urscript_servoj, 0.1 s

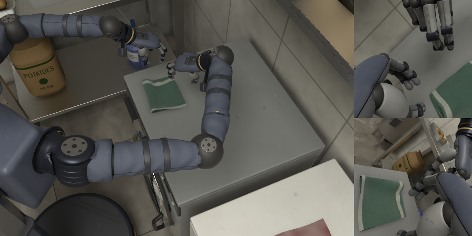R joints 74 62 -68 79 125 -77 -85, 556 -311 150, 20 17 -97, -7 98 16, 60, tips 15 9 124, 24 84 125, 7 85 125, -10 41 66, -21 39 59. L joints 90 2 -91 70 76 -45 20, 596 -181 150, 9 -11 -99, -58 81 -14, 28, tips 15 -25 124, 24 -68 126, 6 -68 125, -10 -40 66, -21 -39 60. Torso joints 687. Camera -197 -629 1136, 50 23 -84, 39 -92 -2
servoj([1.2888, 1.0770, -1.1867, 1.3756, 2.1760, -1.3431, -1.4852]) # right
rq_move(95) # right
set_thumb([0.015, 0.009, 0.124]) # right
set_index([0.024, 0.084, 0.125]) # right
set_middle([0.007, 0.085, 0.125]) # right
set_ring([-0.010, 0.041, 0.066]) # right
set_little([-0.021, 0.039, 0.059]) # right
servoj([1.5701, 0.0321, -1.5968, 1.2296, 1.3276, -0.7914, 0.3521]) # left
rq_move(180) # left
set_thumb([0.015, -0.025, 0.124]) # left
set_index([0.024, -0.068, 0.126]) # left
set_middle([0.006, -0.068, 0.125]) # left
set_ring([-0.010, -0.040, 0.066]) # left
set_little([-0.021, -0.039, 0.060]) # left
set_torso([0.687])

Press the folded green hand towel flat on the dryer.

servoj([1.2720, 1.0108, -1.2082, 1.3230, 2.1501, -1.4252, -1.5570]) # right
set_index([0.024, 0.085, 0.125]) # right
set_little([-0.021, 0.040, 0.058]) # right
set_thumb([0.015, -0.025, 0.125]) # left
set_middle([0.006, -0.068, 0.126]) # left
set_ring([-0.010, -0.040, 0.065]) # left
set_little([-0.021, -0.039, 0.059]) # left
